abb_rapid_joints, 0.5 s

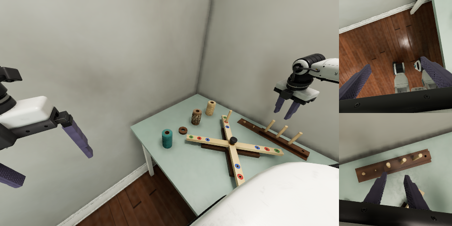R joints 43 107 -55 78 -94 80 -98, 245 -769 200, -8 -30 -95, -96 27 0, 44. L joints 119 36 -98 108 -65 92 -110, 399 131 297, 0 0 -100, 0 -100 0, 128. Torso joints 349. Base. Head -30 39. Camera 144 -43 569, 67 -39 -63, -50 -87 0
T_ROB_R: MoveAbsJ [43.5,107.0,-54.5,77.6,-93.9,80.3,-97.9], vmax, fine, tool0;
T_ROB_R: g_MoveTo 43.8;
T_ROB_L: MoveAbsJ [118.9,36.0,-98.3,107.7,-65.1,91.6,-109.6], vmax, fine, tool0;
T_ROB_L: g_MoveTo 128.0;
Set_torso [349.5];
Set_base [0.0,0.0,0.0];
Set_head [-29.9,39.2];

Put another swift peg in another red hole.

T_ROB_R: MoveAbsJ [42.2,103.4,-64.6,52.7,-83.4,78.7,-91.3], vmax, fine, tool0;
T_ROB_L: MoveAbsJ [118.9,35.9,-98.3,107.6,-65.1,91.6,-109.6], vmax, fine, tool0;
Set_base [0.2,0.1,0.0];
